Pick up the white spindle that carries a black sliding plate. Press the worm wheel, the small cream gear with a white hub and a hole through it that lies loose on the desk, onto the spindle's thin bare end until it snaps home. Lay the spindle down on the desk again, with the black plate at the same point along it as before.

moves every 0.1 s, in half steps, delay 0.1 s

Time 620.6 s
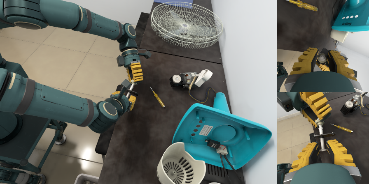C551 R498628350531557576593500462019e415551301 L506622368527554420526416452023e429556368

L496504492
hold
R500500500500500500490 L498502493
hold
R501498503
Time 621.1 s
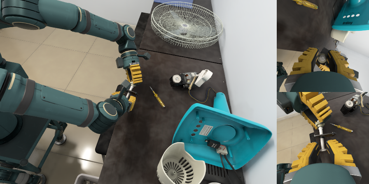C551 R497628349531557576593500462019e415551300 L505623366527554420526416452023e429556367

hold
R501498504
R500500500500500500493 L500500500
hold
hold
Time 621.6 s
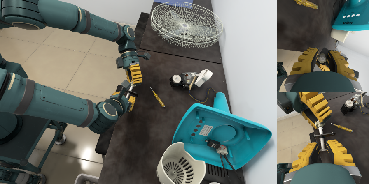C551 R497628349531558576593500462018e415550300 L505623366527554420526416452023e429556367

hold
hold
hold
L501498503
hold
L501498504
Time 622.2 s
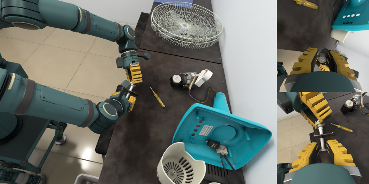C551 R497628349531558576593500462019e415551300 L506623366527554420526416452023e429556367

hold
R501502498500500500504
L501500503
hold
R499500497
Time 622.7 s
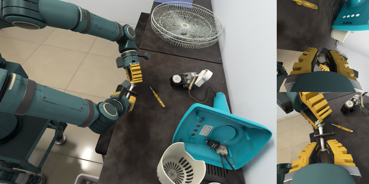C551 R498628349531557576593500462019e415551300 L506623367527554420526416452023e429556368

hold
hold
hold
L501498503500500500524
hold
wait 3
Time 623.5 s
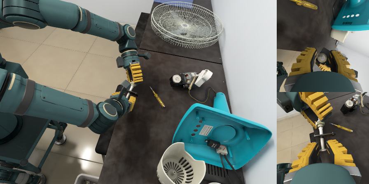C551 R497628349531558576593500462019e415551300 L506623367527554420526416452043e429556368

hold
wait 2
R506500494499504502500 L497492514
R513502488497508503500 L496482530
R520504479494516506500 L492470546
R528504476489526507500 L490462554
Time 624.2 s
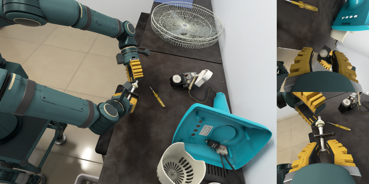C551 R499628347533559574591501459019e415551301 L505620371527554420526416452046e429555370

R532504475488530509500 L489458556e498480525
R534504476488532511500 L491456556e498482525
R533508478488532511500 L492462548500500500500e496482524
R535508478488534511500 L492464540e497484522
R534510480488532511500 L493474527
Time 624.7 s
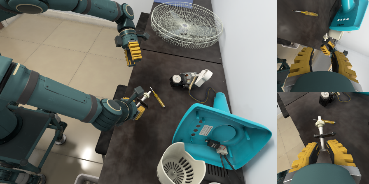C551 R507630341544569557576504435019e415550307 L503610385528554420526416452046e428549376

R534512480486532510500 L499482516
R533520484486532510500 L499490508
R531522485488532511500
R525528488488532511500
R521534488488532509500
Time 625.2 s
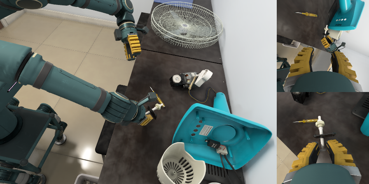C551 R516634336550579535554503416019e416555320 L502606388527554420526416452046e428547379

R515542495492522506500
R510550495495512502500
R506550496497506501500
R503540499
R500524500
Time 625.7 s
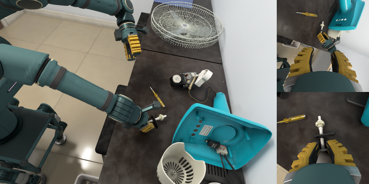C551 R519646334551583523541500409019e419566327 L502606388527554420526416452046e428547379

R500514500
R500506500
R501502503
hold
hold
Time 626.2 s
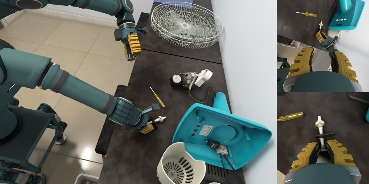C551 R519649335551583523541500409019e420569327 L502606388527554420526416452046e428547379

hold
R500500500500500500514
R500500500500500500508
hold
hold
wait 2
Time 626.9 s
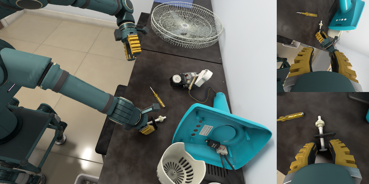C551 R519649335551583523541500409029e420569327 L502606388527554420526416452046e428547379

hold
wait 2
R499484497
R497464497
R492446497
R485440495
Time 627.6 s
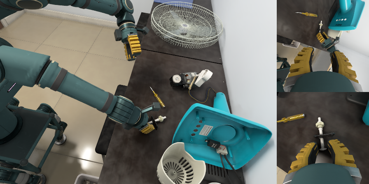C551 R519645334551583523541500409027e419566327 L502606388527554420526416452046e428547379

R480436491
R475438487
R472448488
R474458489
R480472491
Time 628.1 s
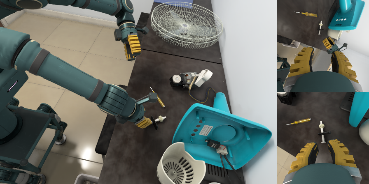C551 R513629332551583523541500409027e413551327 L502606388527554420526416452046e428547379

R486480493
R493490495
hold
hold
hold
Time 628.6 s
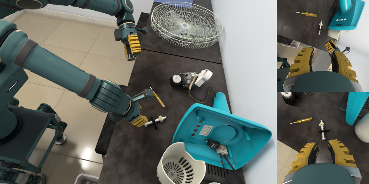C551 R510625331551583523541500409027e410546326 L502606388527554420526416452046e428547379

hold
hold
hold
hold
hold
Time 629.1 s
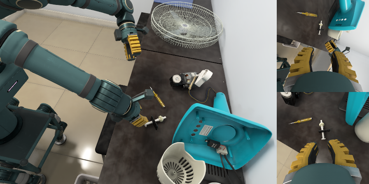C551 R510625331551583523541500409027e410546326 L502606388527554420526416452046e428547379

hold
hold
hold
hold
hold
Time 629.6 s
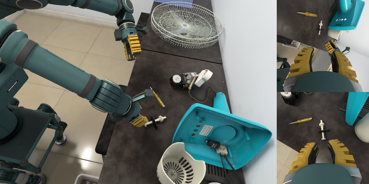C551 R510625331551583523541500409027e410546326 L502606388527554420526416452046e428547379

done
